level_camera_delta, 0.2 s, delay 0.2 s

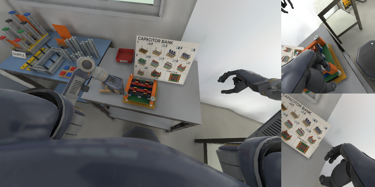R 389 376 231, -13 98 16, 11 -15 98, 40, tips 16 19 124, 24 74 126, 6 75 126, -10 40 66, -22 39 59. L -140 525 269, 0 100 0, -98 0 21, 18, tips 15 -20 125, 16 -63 124, 6 -43 74, -10 -40 66, -21 -39 59. Base. Head 12 63. Camera 661, 0 89 45, 100 0 0

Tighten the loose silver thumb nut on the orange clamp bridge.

R500500499500500500499t500500500i500500500m500500500r500500500l500500499 L499500500500500500506t500500500i499488502m500500500r500500500l500500500 B500500500 E499500
